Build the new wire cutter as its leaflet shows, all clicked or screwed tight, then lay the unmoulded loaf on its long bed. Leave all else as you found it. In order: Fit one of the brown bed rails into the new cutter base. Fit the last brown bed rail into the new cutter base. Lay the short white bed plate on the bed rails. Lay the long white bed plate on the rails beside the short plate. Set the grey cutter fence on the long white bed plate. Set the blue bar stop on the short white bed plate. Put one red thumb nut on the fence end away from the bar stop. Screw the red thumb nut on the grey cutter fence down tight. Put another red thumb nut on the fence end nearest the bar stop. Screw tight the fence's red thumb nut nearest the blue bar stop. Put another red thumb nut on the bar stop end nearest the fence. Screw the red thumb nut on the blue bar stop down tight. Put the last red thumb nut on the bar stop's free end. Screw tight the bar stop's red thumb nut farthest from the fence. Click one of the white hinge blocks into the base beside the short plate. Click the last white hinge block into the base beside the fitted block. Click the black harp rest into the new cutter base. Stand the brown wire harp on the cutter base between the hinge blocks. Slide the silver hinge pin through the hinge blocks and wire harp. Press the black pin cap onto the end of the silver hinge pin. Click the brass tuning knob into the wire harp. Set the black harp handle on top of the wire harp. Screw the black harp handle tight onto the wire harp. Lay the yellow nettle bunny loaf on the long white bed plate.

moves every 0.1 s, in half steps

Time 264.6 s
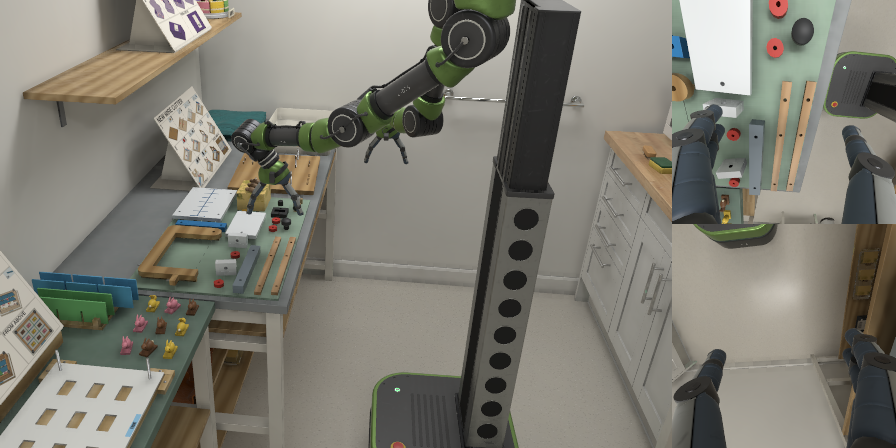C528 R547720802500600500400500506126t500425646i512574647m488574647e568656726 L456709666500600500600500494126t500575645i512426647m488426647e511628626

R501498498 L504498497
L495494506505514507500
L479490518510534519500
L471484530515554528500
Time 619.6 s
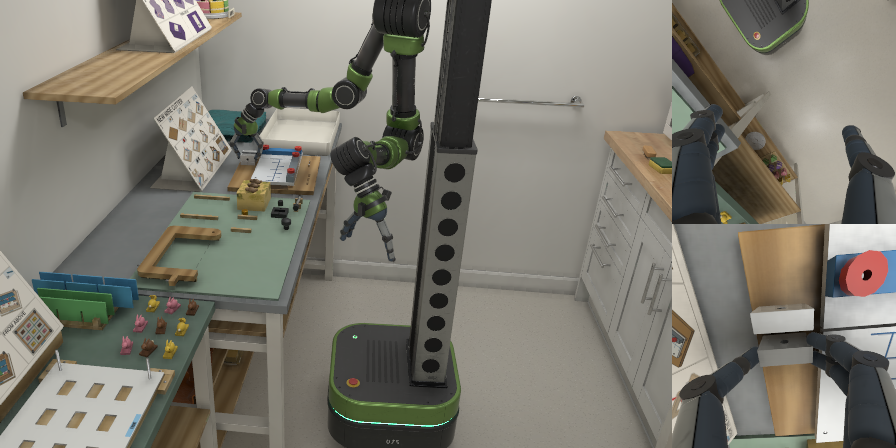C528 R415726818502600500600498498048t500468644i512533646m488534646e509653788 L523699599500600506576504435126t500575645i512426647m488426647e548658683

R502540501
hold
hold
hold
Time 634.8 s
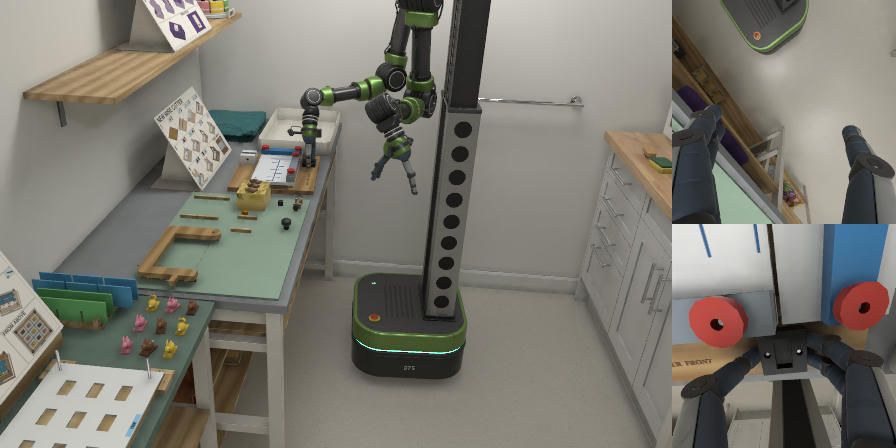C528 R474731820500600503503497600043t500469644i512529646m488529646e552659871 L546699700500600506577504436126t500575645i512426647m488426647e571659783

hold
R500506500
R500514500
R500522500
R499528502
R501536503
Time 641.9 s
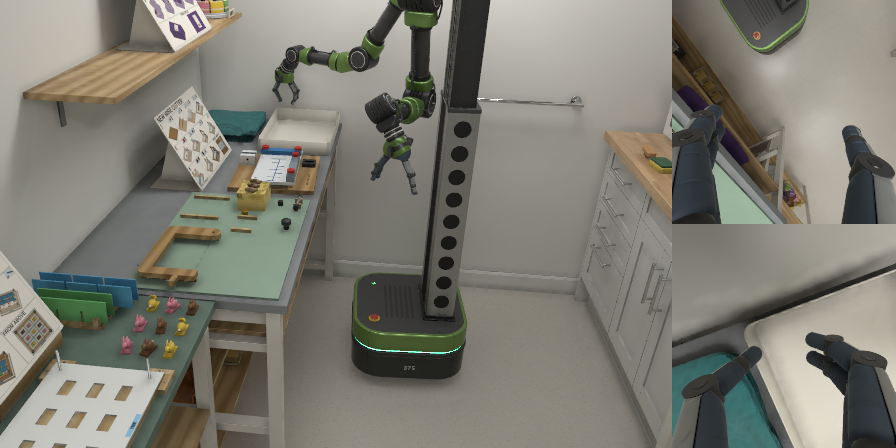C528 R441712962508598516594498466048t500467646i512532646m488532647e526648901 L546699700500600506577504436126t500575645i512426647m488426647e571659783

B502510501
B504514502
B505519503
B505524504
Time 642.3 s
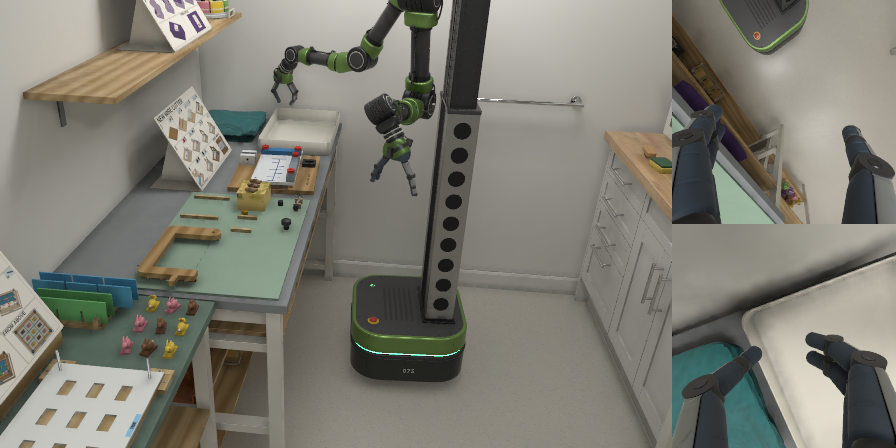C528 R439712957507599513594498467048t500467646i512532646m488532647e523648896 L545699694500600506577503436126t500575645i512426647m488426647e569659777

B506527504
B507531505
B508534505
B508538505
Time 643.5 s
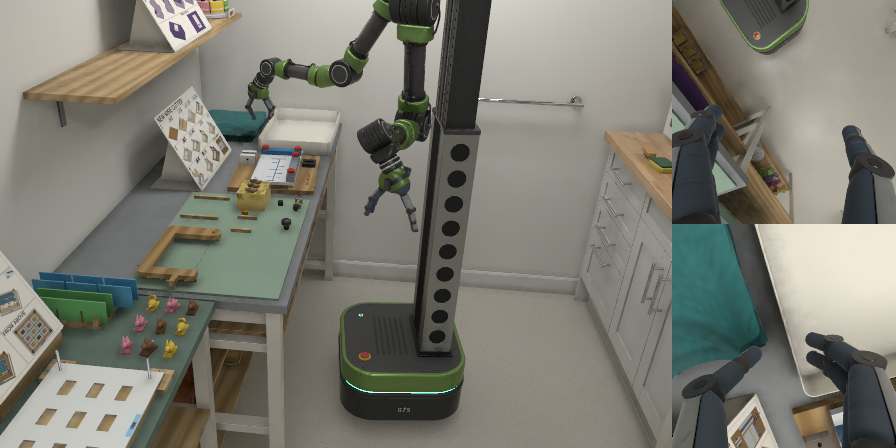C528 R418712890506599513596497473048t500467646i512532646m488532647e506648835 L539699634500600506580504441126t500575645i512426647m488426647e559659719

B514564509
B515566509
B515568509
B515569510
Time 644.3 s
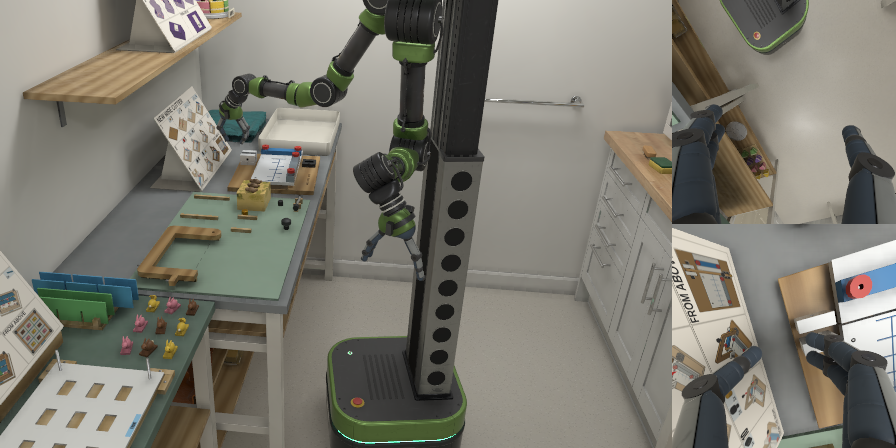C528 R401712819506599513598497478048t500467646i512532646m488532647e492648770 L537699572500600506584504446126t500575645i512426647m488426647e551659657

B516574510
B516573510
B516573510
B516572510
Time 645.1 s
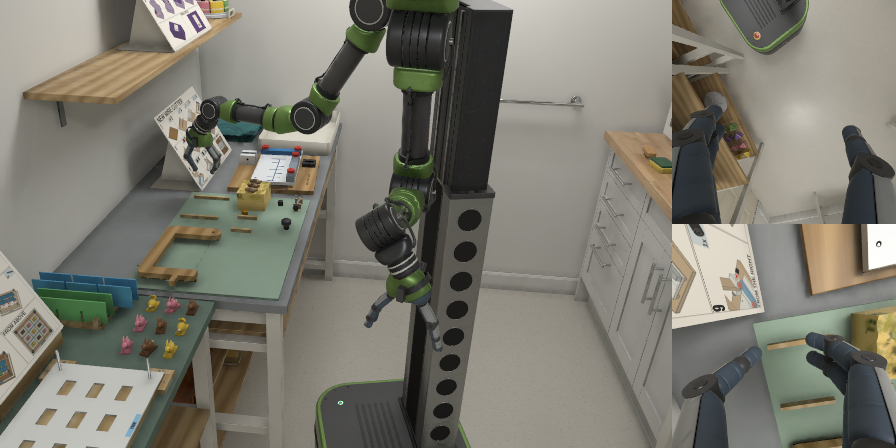C528 R387712744505599514599497484048t500467646i512532646m488532647e481648701 L538699505499600506587504451126t500575645i512426647m488426647e547659592

B515567509
B514565509
B513563509
B513560509
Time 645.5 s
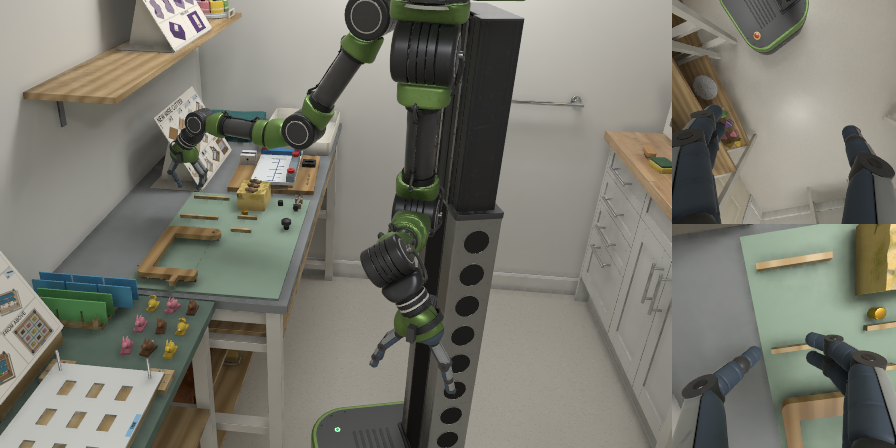C528 R382712710504599514599497487048t500467646i512532646m488532647e478648669 L540699475499600506588504453126t500575645i512426647m488426647e547659562

B513558508
B513555507
B512552507
B511549507
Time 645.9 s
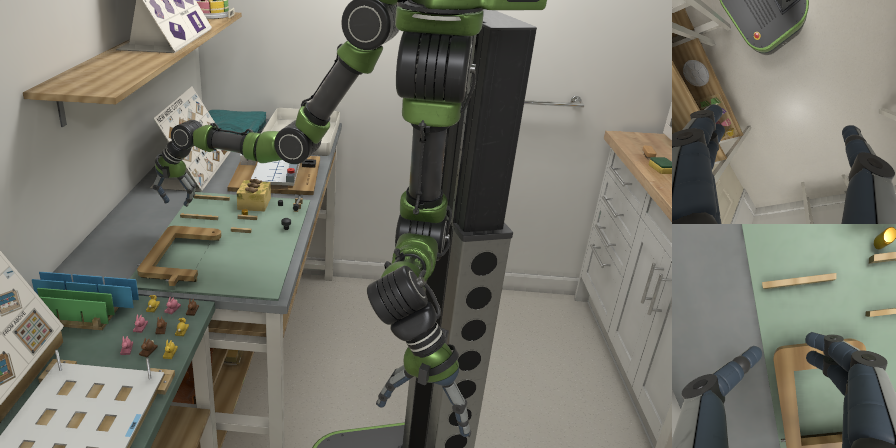C528 R379712681504599514599497489048t500467646i512532646m488532647e475648642 L542699450499600506589504455126t500575645i512426647m488426647e547659537

B510546507
B510543506
B509539505
B508536505
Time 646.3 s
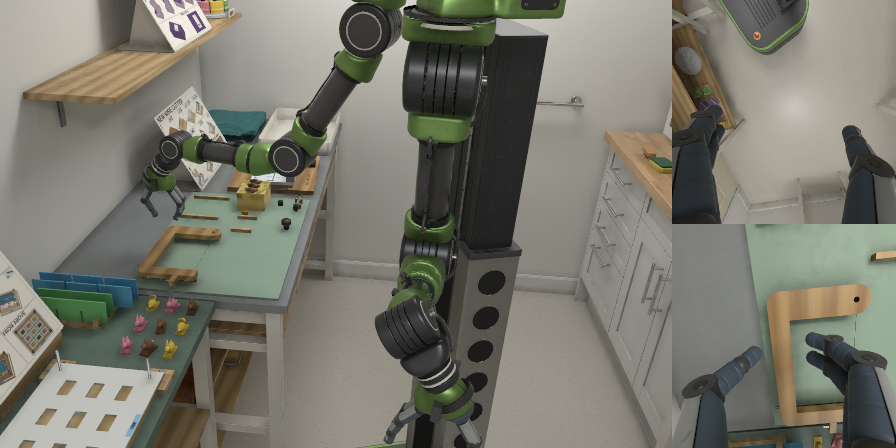C528 R377712658504599514600497491048t500467646i512532646m488532647e474648621 L544699430499600506590504457126t500575645i512426647m488426647e547659517

B507532505
B506528504
B505524503
B505520503
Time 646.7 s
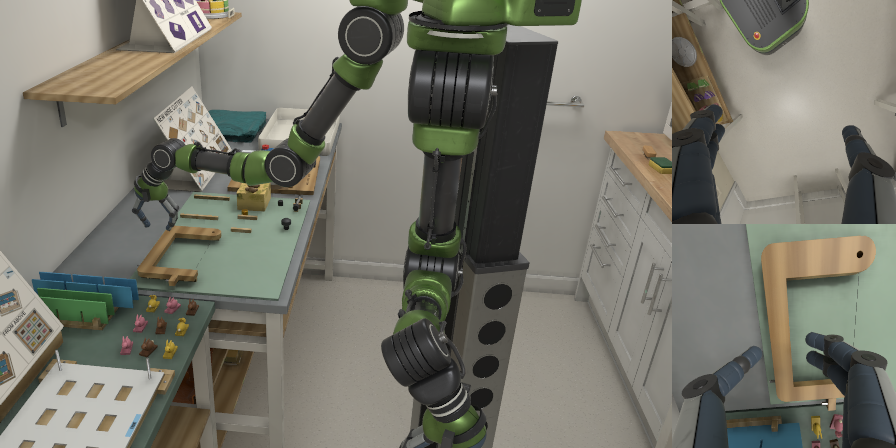C528 R376712643504599514600497492048t500467646i512532646m488532647e473648607 L546699417499600506591504458126t500575645i512426647m488426647e548659504

B504516502
B503512501
B501507501
B501503501
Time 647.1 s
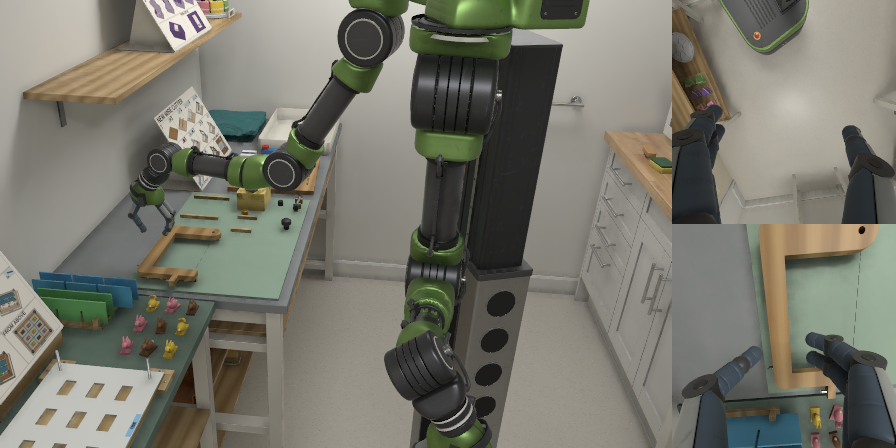C528 R375712636504599514600497493048t500467646i512532646m488532647e473648601 L547699411499600506591504459126t500575645i512426647m488426647e548659499

hold
hold
hold
hold
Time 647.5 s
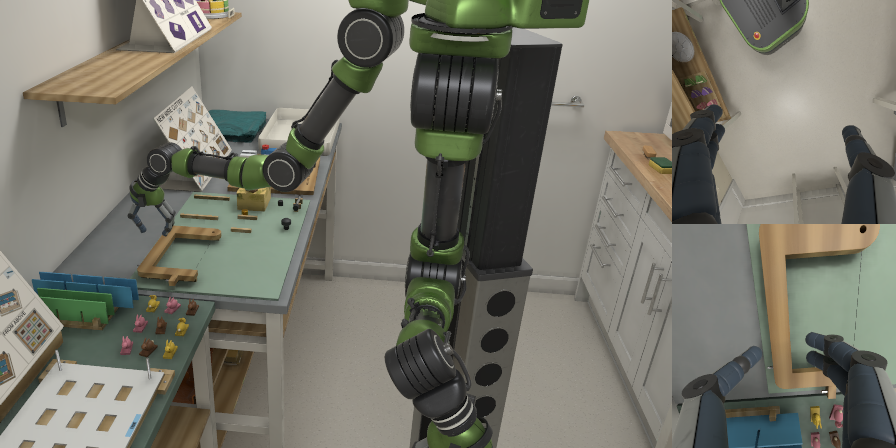C528 R375712637504599514600497493048t500467646i512532646m488532647e473648601 L547699412499600506591504459126t500575645i512426647m488426647e548659499

hold
R502510513
R502524526500502500500
R500536538
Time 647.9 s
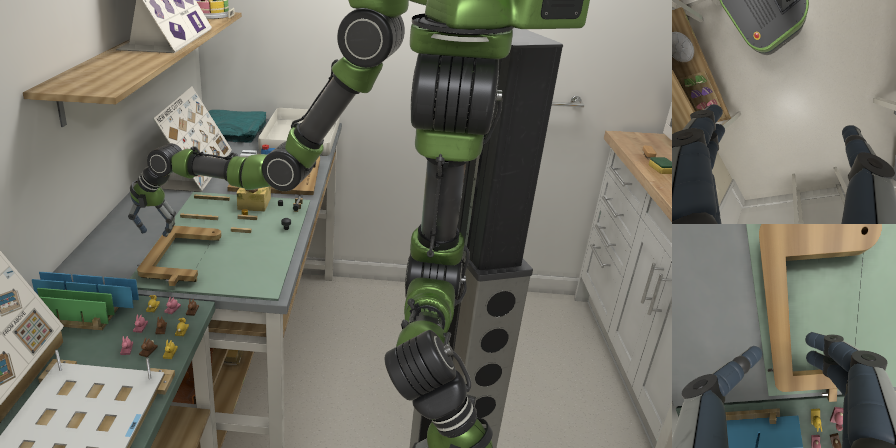C528 R375714638504599514600497493048t500467646i512532646m488532647e472647602 L547699411499600506591504459126t500575645i512426647m488426647e548659498

R500542543
R499536540500502500500
R501528532
R502516517
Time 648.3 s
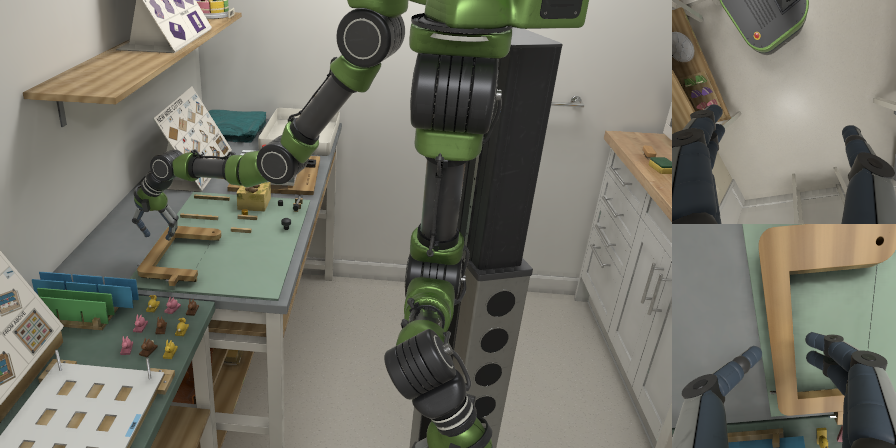C528 R375720645504599514600497492048t500467646i512532646m488532647e469644606 L547699412499600506591504459126t500575645i512426647m488426647e548659498

hold
hold
hold
R502516496
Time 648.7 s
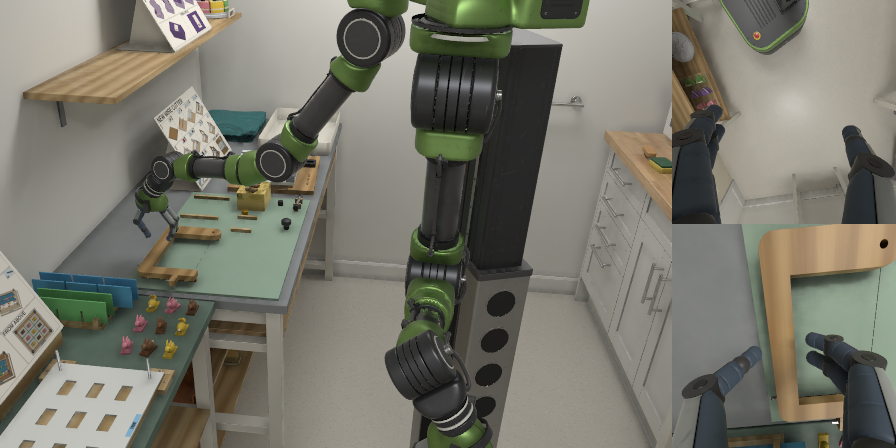C528 R375722646504599514600497491048t500467646i512532646m488532647e468644606 L547699412499600506591504459126t500575645i512426647m488426647e548659498

R501534494
R501546494
R502544496499502502500
R501534498
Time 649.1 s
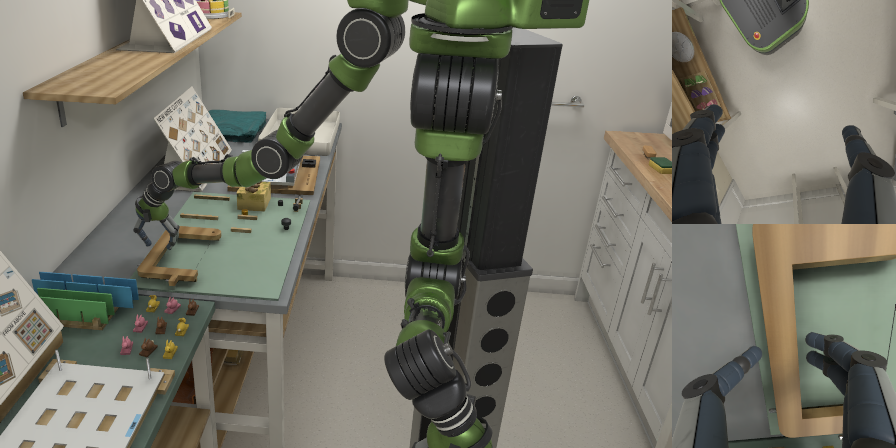C528 R375729645504599513600497491048t500467646i512532646m488532647e466642607 L547699412499600506591504459126t500575645i512426647m488426647e548659498

R503524499
R503514499500500500500
hold
hold
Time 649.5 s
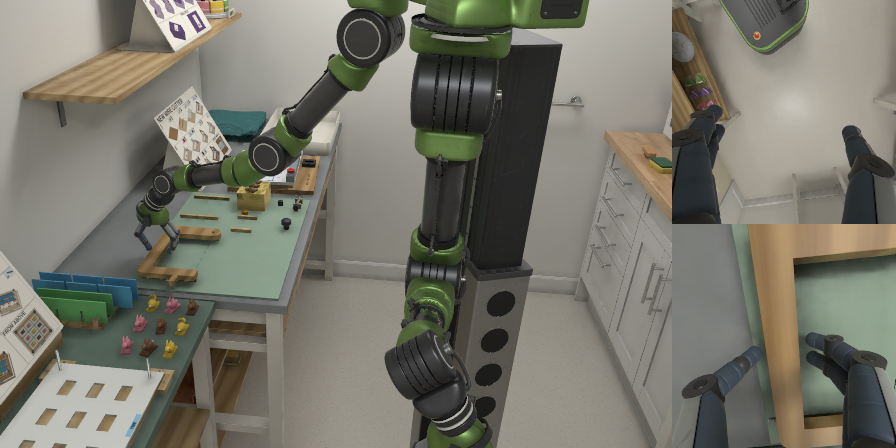C528 R375732645504599513600497491048t500467646i512532646m488532647e464641608 L547699412499600506591504459126t500575645i512426647m488426647e548659498

Rt500505500i500496500m500495500
Ri500495500
Rt500506500m500495500
Rt500506500i500496500m500495500
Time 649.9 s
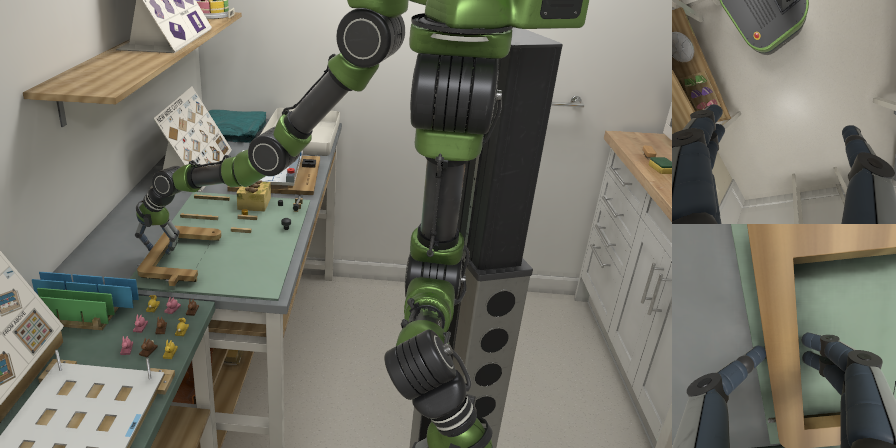C528 R375732645504599513600497491038t500472646i512527646m488527647e464641608 L547699412499600506591504459126t500575645i512426647m488426647e548659498

Rt500506500i500496500m500495500
Rt500501500i500496501m500495500
Ri500496501m500495500
Rt500508498i500496499m500495499
Rt500523491i500486495m500485495
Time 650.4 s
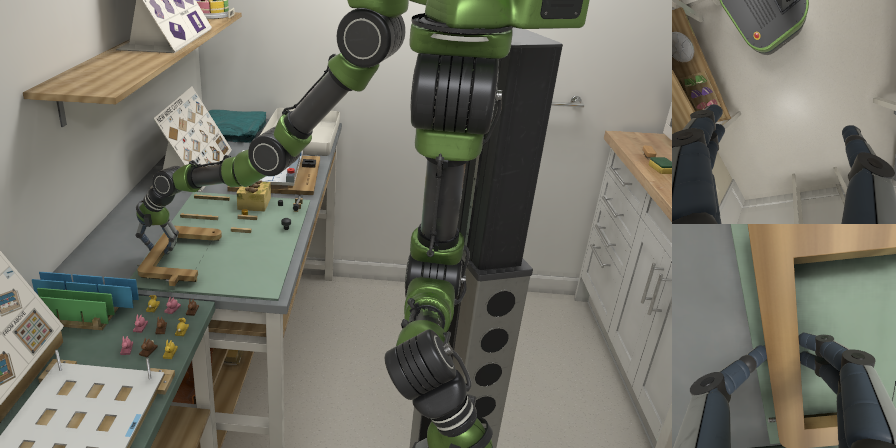C528 R375732645504599513600497491031t500475646i512523647m488523647e464641608 L547699412499600506591504459126t500575645i512426647m488426647e548659498

Rt500535483i500477490m500476490
Rt500537480i500473488m500471487
Ri500472488
hold
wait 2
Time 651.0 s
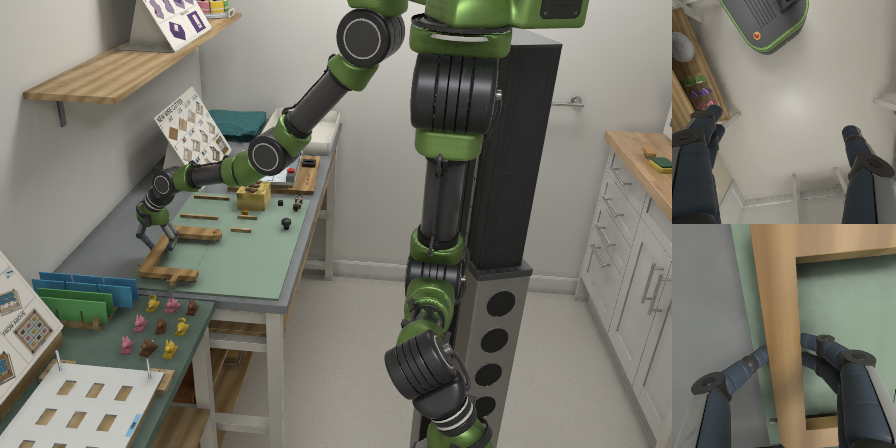C528 R375732645504599513600497491028t500478644i512523646m488523647e464641608 L547699412499600506591504459126t500575645i512426647m488426647e548659498

R500484500
R501470498
R503450499
R505428496499498502500
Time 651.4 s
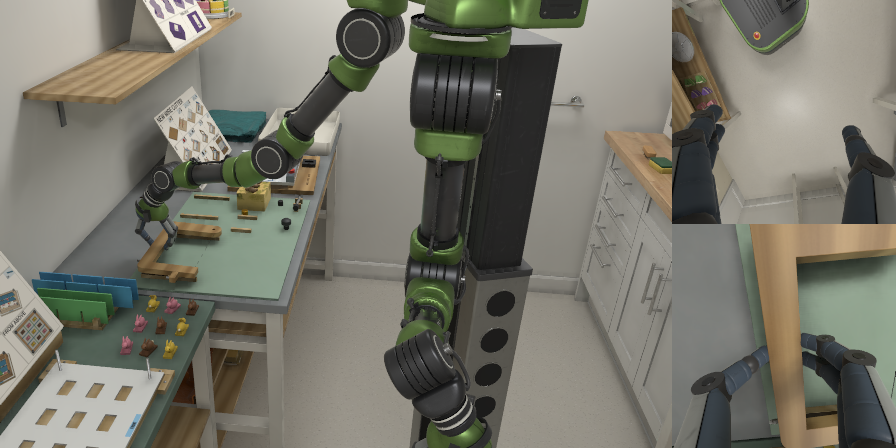C528 R374727645504599513600497491028t500478644i512523646m488523647e466642607 L546699412499600506591503459126t500575645i512426647m488426647e548659498

R510400480495494504500
R518378460491488509500
R530374430485480515500t500534483m500470487
R540380406480472521500
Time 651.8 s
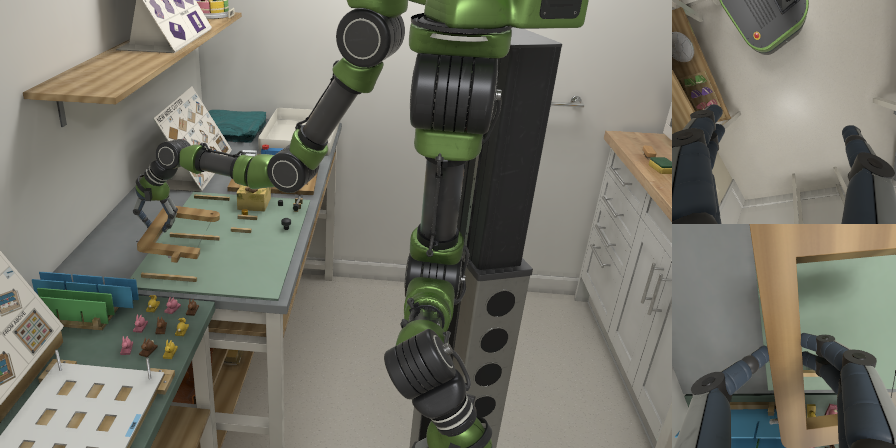C528 R377708638497600508600504498028t500478644i512523646m488523647e476649603 L547699412499600506591503459126t500575645i512426647m488426647e548659499

R547396383475466527500
R552410369471462530500
R554426361470460532500
R556436358467458533500
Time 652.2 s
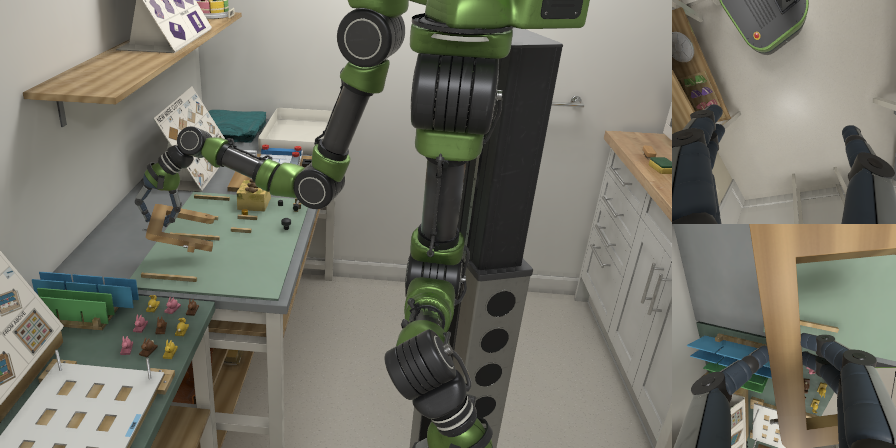C528 R384694616479597490596523518028t500478644i512523646m488523647e491656596 L547699412499600506591503459126t500575645i512426647m488426647e548659499

R556446353466456534500
R557454351465456536500
R558460350465456536500
R558466350465456536500
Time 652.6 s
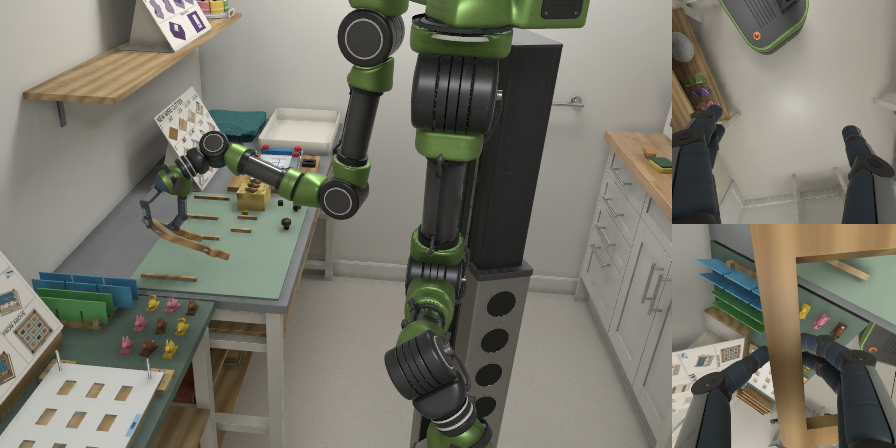C528 R393686590465587466582546534028t500478644i512523646m488523647e506660590 L547699412499600506591503459126t500575645i512426647m488426647e548659498

R556470349465454536500
R556474349464454535500
R556478349464454535500i500471487
R556482349464456535500
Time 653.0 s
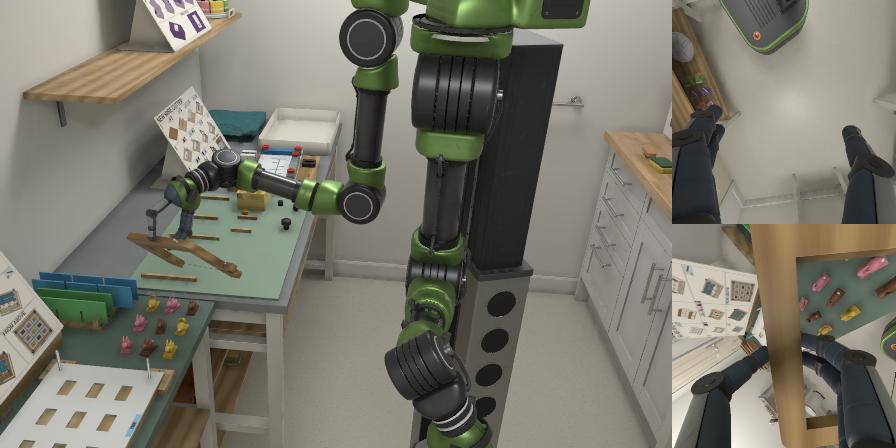C528 R402682564461570441559568542028t500478644i512523646m488523647e517661587 L547699411499600506591504459126t500575645i512426647m488426647e548659498

R556484349463456537500
R554486348463456537500
R555490346463454537500
R554492348465454536500
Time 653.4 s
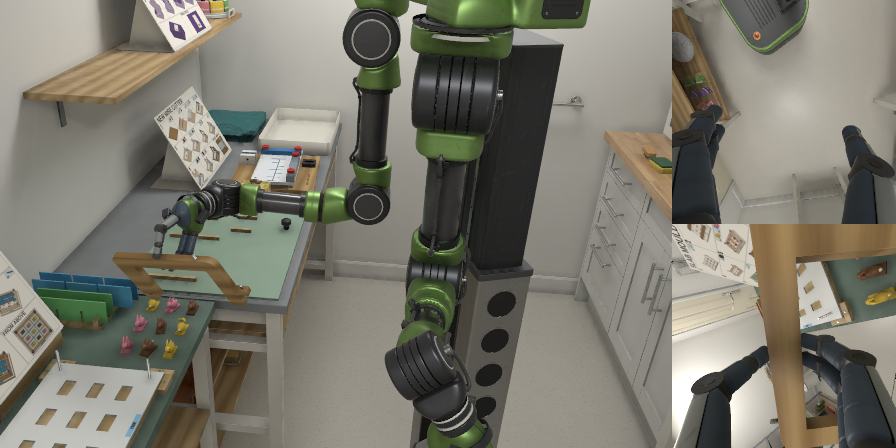C528 R410679538467548419532587539028t500478644i512523646m488523647e521660586 L547699411499600506591504459126t500575645i512426647m488426647e548659498

R552494351465456536500
R550496357466458534500
R541498377472464528500
R532500404477472522500
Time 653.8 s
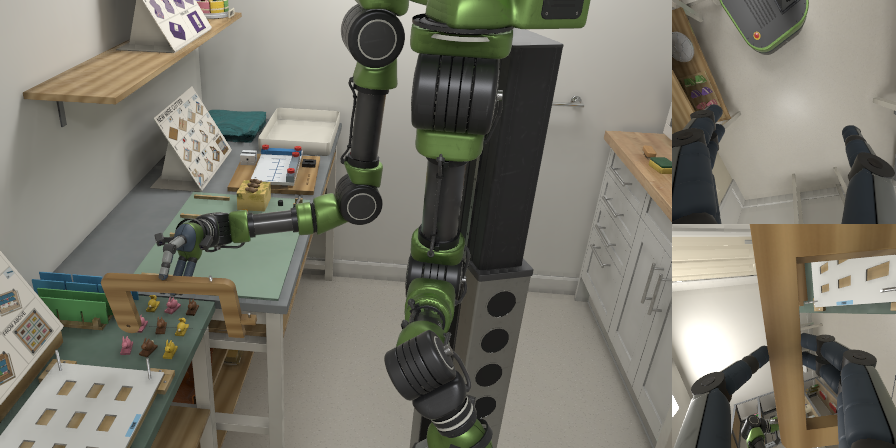C528 R418678515480528406506596527028t500478644i512523646m488523647e515660586 L547699411499600506591504459126t500575645i512426647m488426647e548659498

R521500441486482513500
R513500471
hold
hold
